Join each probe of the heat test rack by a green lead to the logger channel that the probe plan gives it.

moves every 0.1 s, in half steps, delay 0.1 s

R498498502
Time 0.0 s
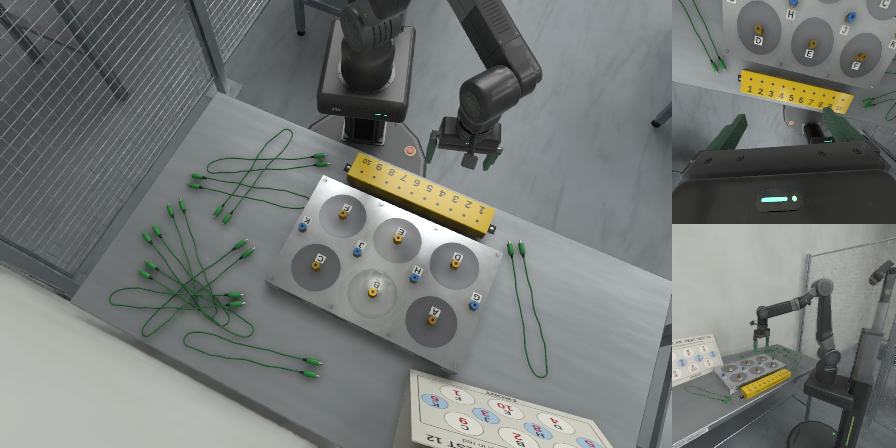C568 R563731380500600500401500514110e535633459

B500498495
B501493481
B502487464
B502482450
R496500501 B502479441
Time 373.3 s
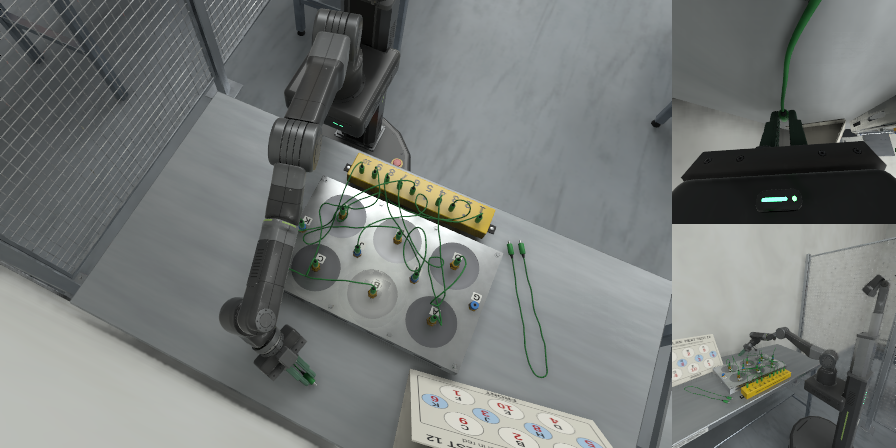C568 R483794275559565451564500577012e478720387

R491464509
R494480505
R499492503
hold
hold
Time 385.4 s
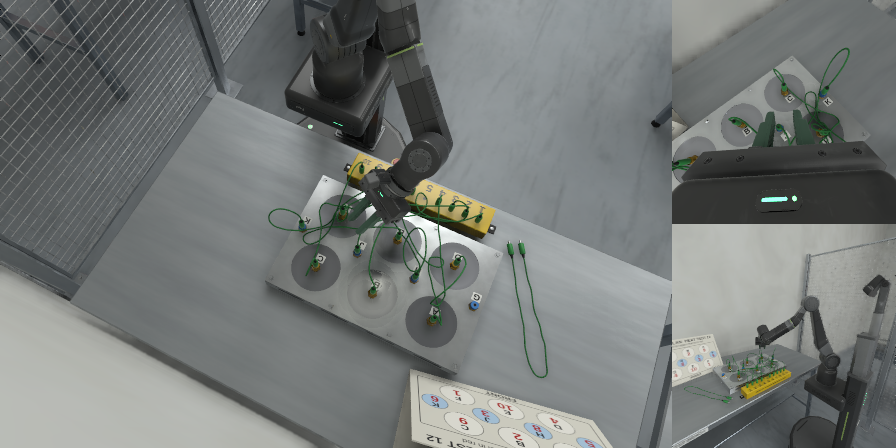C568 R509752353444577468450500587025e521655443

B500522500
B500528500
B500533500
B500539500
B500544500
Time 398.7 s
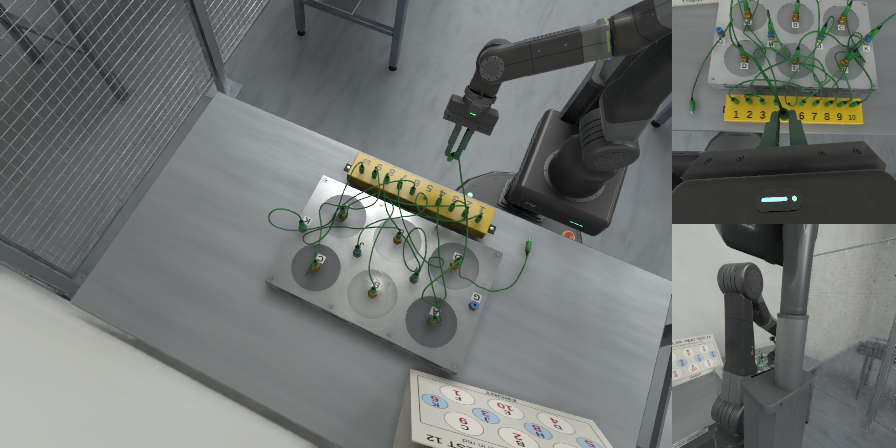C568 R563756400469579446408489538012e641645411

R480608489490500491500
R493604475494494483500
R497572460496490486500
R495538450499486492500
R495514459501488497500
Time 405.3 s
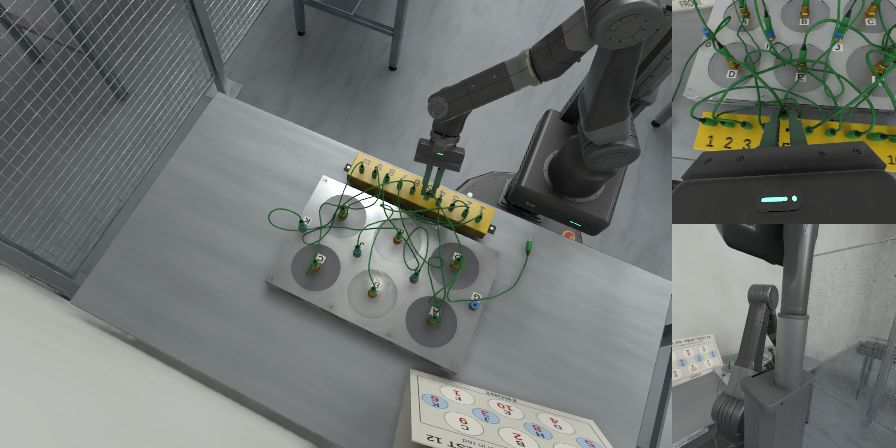C568 R556777384482576437404501529012e615653410

R506512513
hold
R502502499
hold
hold
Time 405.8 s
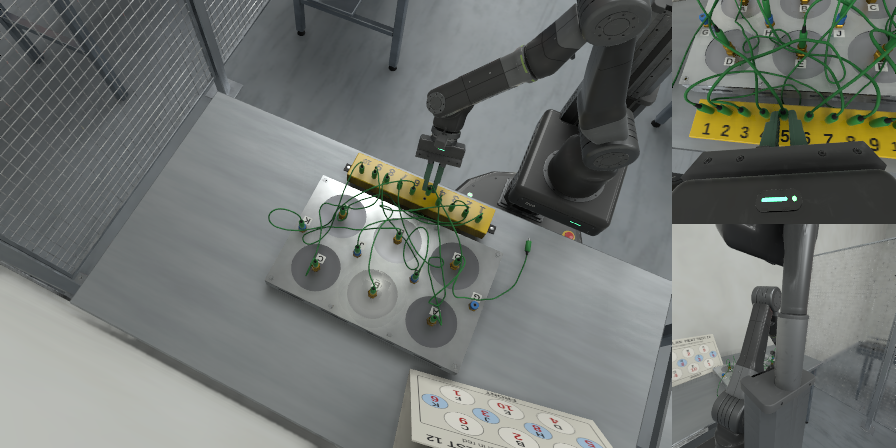C568 R557780388482576438404501529012e613654411

hold
R498500501501500502500
R496504500
R497508499501500502500
R499508498
R502506499
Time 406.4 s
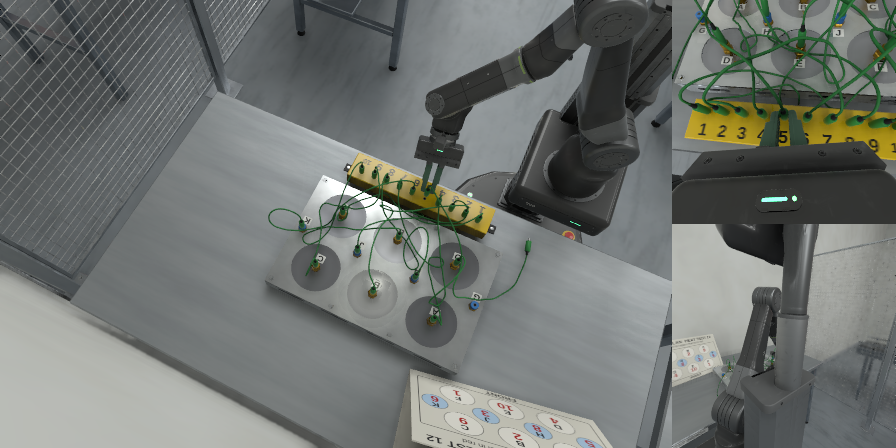C568 R556781388482576438404500528012e612655412

R502506499
R502508499
R502510499
R502512499
R503516501
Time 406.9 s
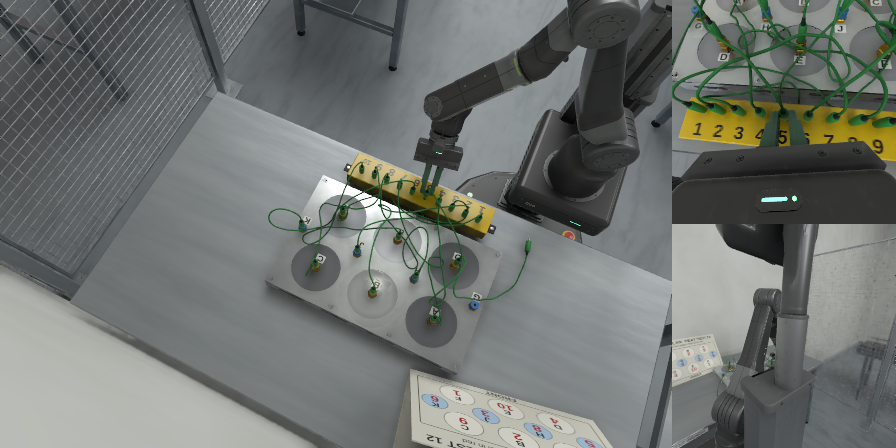C568 R556784388482576438404500528012e610656412

R503520501
R503522501
hold
hold
R503504501
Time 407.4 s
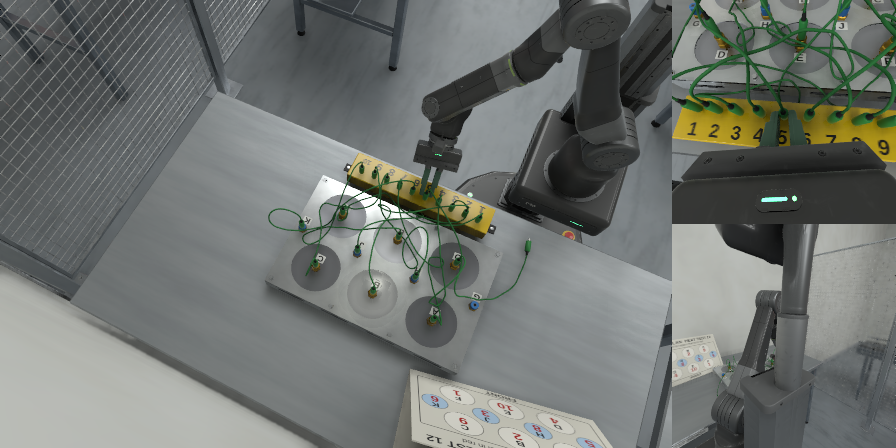C568 R556786388481575437404500528012e607657413

R503496501
hold
hold
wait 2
R503498501
hold
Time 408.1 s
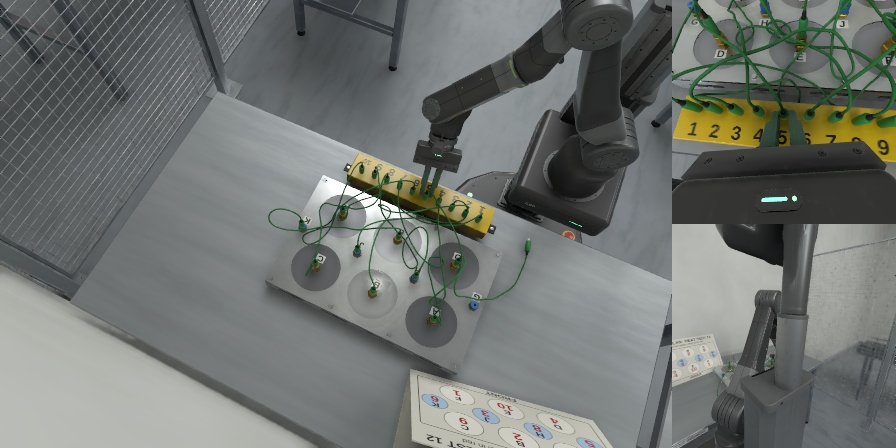C568 R556786388482576438404500529012e608657412

hold
R503498501500500500513
hold
hold
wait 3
R503486507499502503500
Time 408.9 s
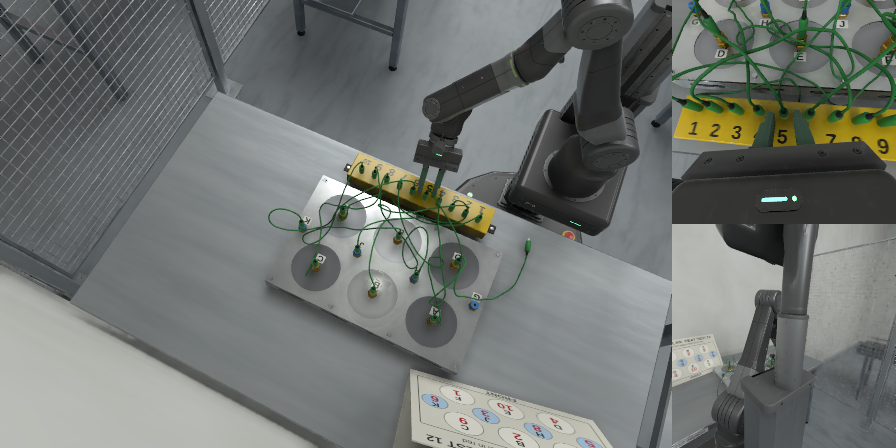C568 R556786388482576438404500529025e608657412

R506464524501506508500
R508434533501510513500
R507404530503510516500
R510392513503508512500
R524398489504504498500
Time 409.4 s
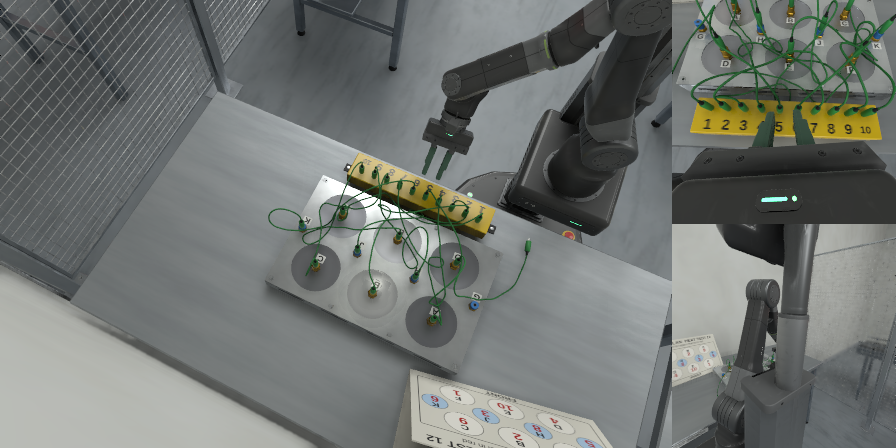C568 R557769394470575441407490535025e624649413

R542422466505500487500
R563450445506494475500
R576472435509490467500
R580486434515490465500
R583494435519488465500
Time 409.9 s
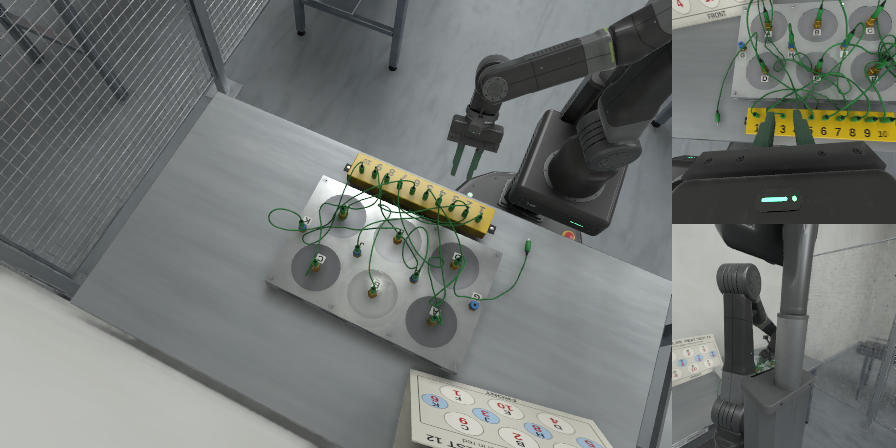C568 R573753382487583446405506532025e650644407

R583498436525486467500
R582504439531486471500
R581508442534486474500
R576510444539486478500
R569514449541484484500
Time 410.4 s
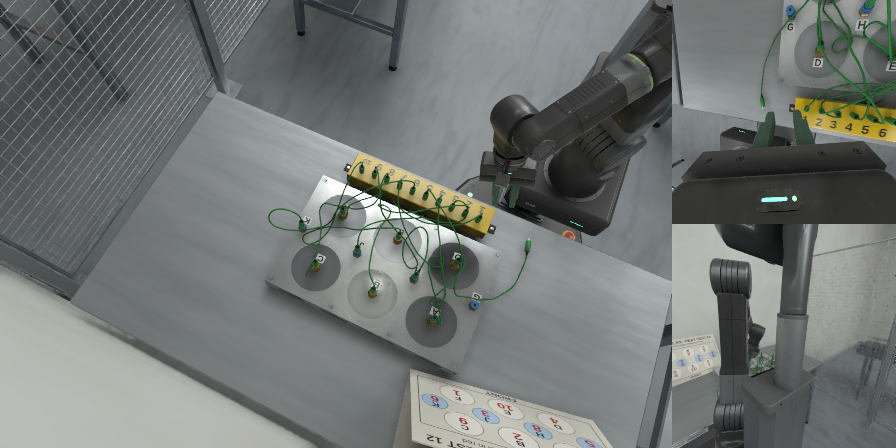C568 R595753365518594472406525525025e657643406

R565518454543486489500
R560524458543488494500
R552528464543488498500
R545534469545490502500
R537540475544492506500
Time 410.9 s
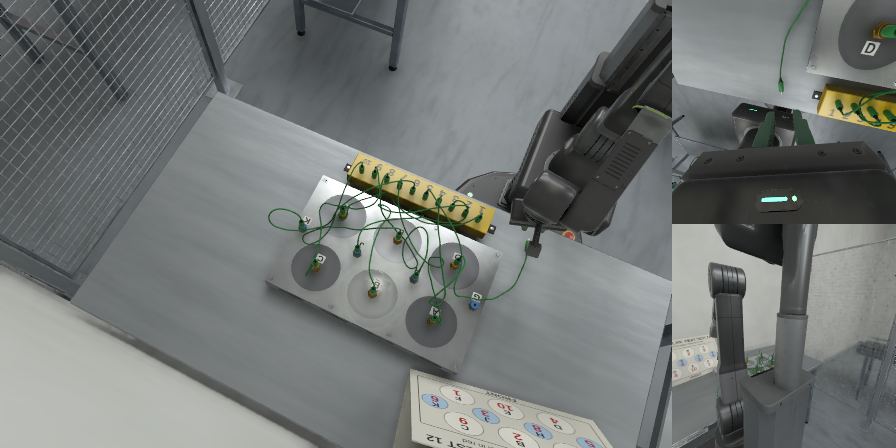C568 R611760353524596516405520523025e650644395

R531546482543492509500
R525554487544494511500
R518566492546494510500
R514570496540496506500
R509566500529498500500
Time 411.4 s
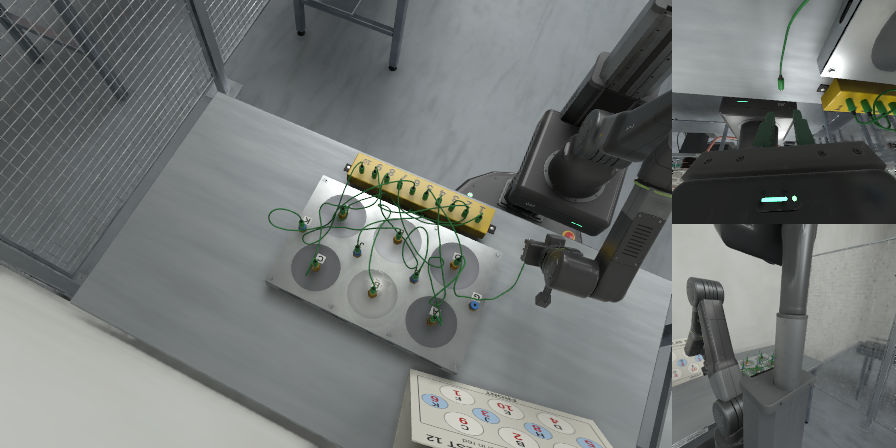C568 R618777349514579560402501522025e643657358

R504552505521498497500
R502536504512500497500
R502522504505500498500
R501512502
R501506502502500499500
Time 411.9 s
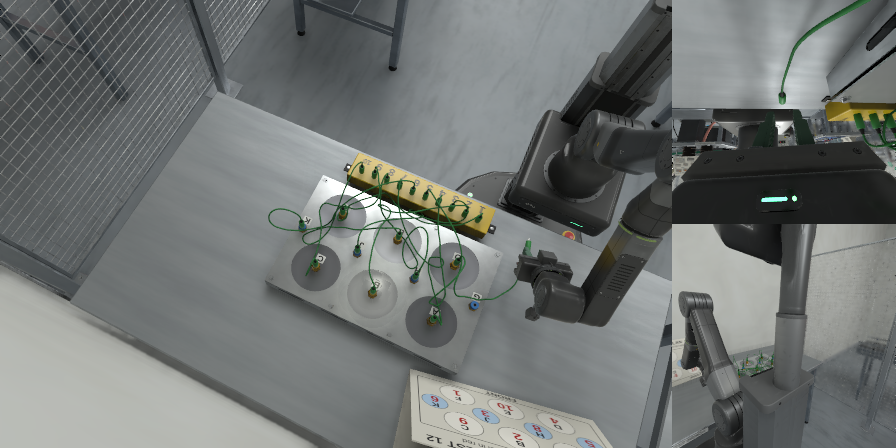C568 R619787349515571569402500521025e640665345

hold
hold
hold
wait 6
R499500503
hold
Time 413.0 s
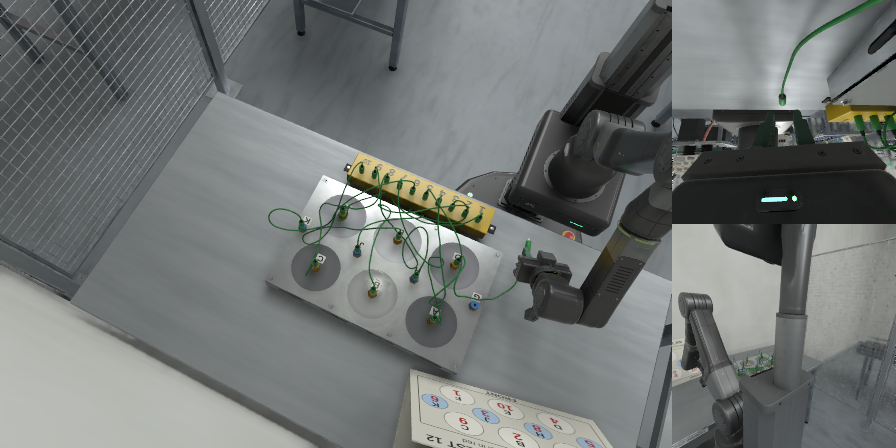C568 R619787349515570569402500521025e639666345

R500498504
hold
hold
R503504507500502500500
R505510515500504500500
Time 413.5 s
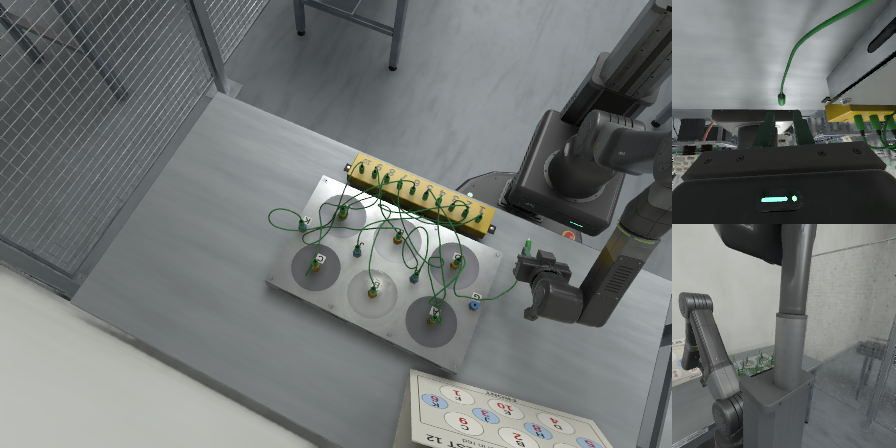C568 R619787350515570569402500521025e639666345

R509516525498506501500
R511520530498508501500
R509526531500506500500
R507532525500504500500
R505526515
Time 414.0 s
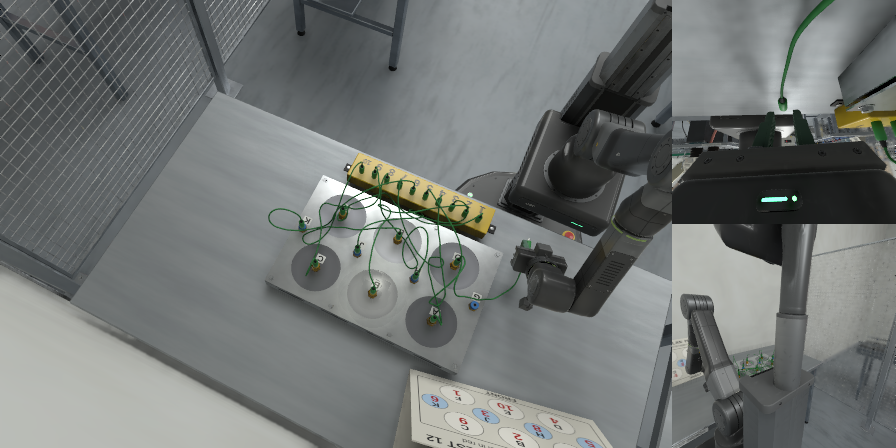C568 R621793356519571568404500527025e637667344

R501516508
R502508504
R501506502
hold
R501500502500500500475
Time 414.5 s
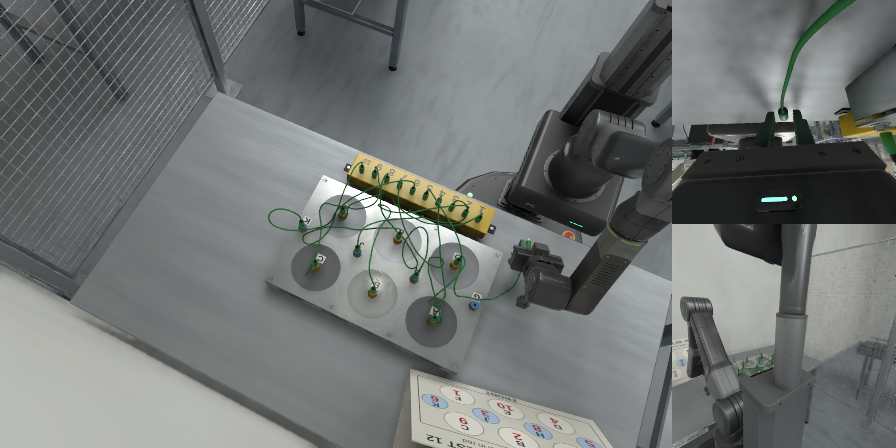C568 R622797358519571568404500527025e636670341

R501500502
hold
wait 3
R501498502
R500492500
R499486498
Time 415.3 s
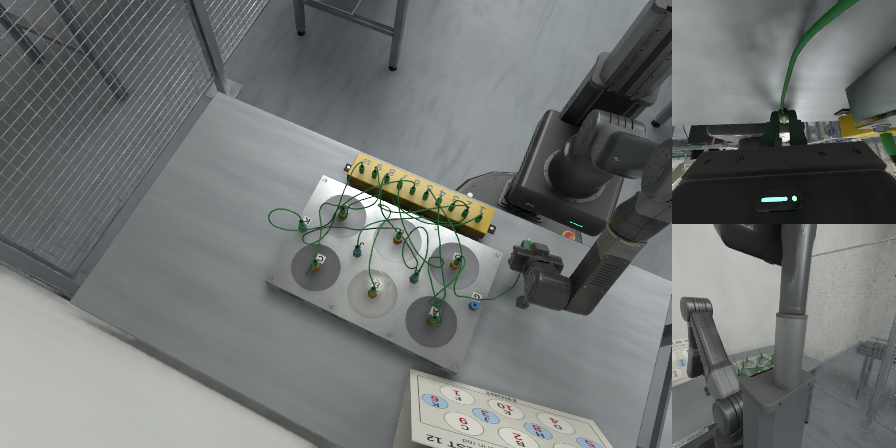C568 R622797358519571568404500527012e636670341

R499474494
R498462490
R498460490
R497466493
R498480496
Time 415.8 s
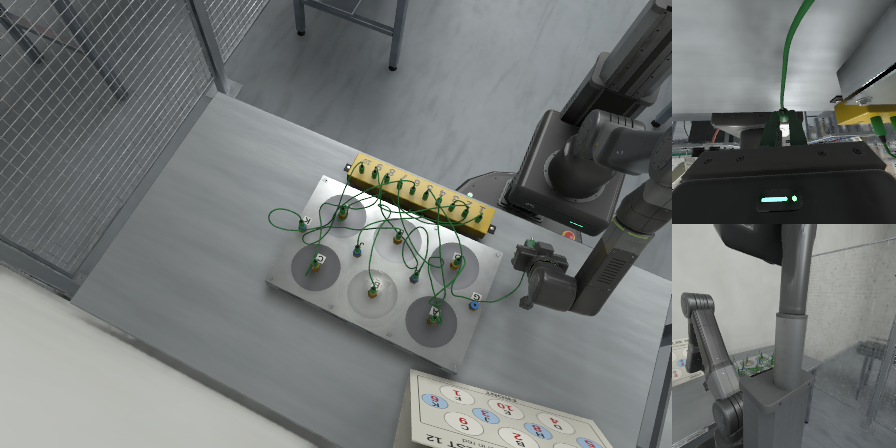C568 R621789355519571568404500527012e638665347

hold
hold
R497472499492500506500
R495444494482502513500
R489430490475506527500
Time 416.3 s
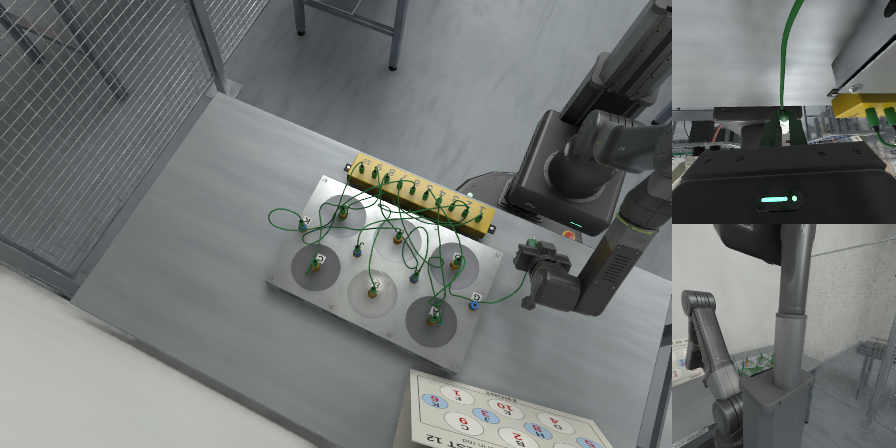C568 R620785354518572566404499527012e640662351

R482430484475510537500
R481436482478512543500
R479446483479514542500
R478452481479518540500
R478452481478520538500
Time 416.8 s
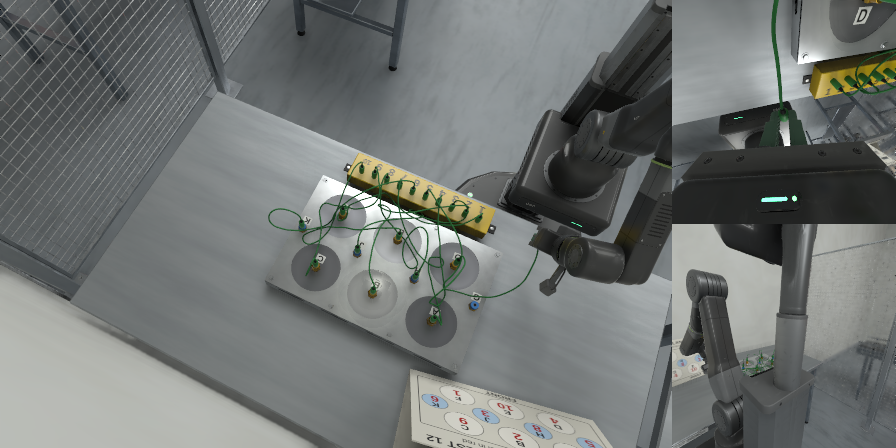C568 R615766350493589546413472541012e652647380

R478452479475520537500
R478454479474522536500
R477456478473524534500
R475456474471524533500
R473458473470526531500
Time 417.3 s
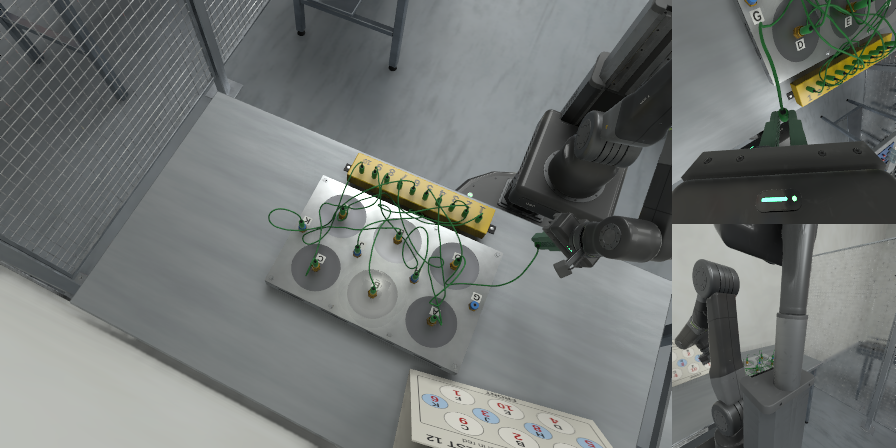C568 R609754344472591530435459564012e656644392

R469460470469526529500
R467464465470528526500
R464468464470530526500
R458476460470532526500
R455484459471532524500
